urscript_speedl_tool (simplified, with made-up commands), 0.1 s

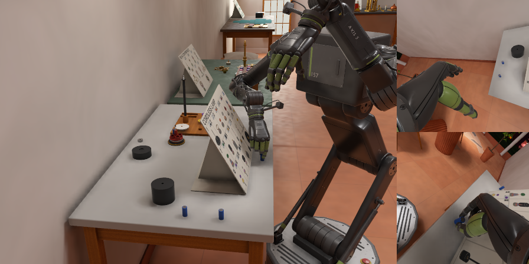R 231 678 1332, 1 100 0, 8 0 -100, 4, tips 15 33 124, 16 60 126, 6 44 72, -9 40 63, -21 39 57. L 218 273 948, 0 100 0, 82 0 57, 96, tips 15 12 123, 21 -106 124, 4 -106 125, -13 -107 122, -28 -104 102. Base. Camera 708, -1 40 92, 100 3 0

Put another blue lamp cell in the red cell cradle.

right: speedl(in_tool([-0.002, 0.002, -0.038, 0.00, 0.00, 0.00]), a=5)
right: rq_move(255)
right: set_thumb([0.000, 0.000, 0.000])
right: set_index([0.000, 0.000, 0.000])
right: set_middle([0.000, 0.000, 0.000])
right: set_ring([0.000, 0.000, 0.000])
right: set_little([0.000, 0.000, 0.000])
left: speedl(in_tool([0.000, 0.000, 0.000, 0.00, 0.00, 0.00]), a=5)
left: rq_move(0)
left: set_thumb([0.000, 0.000, 0.000])
left: set_index([0.000, 0.000, 0.000])
left: set_middle([0.000, 0.000, 0.000])
left: set_ring([0.000, 0.000, 0.000])
left: set_little([0.000, 0.000, 0.000])
set_base([0.000, 0.000, 0.00])
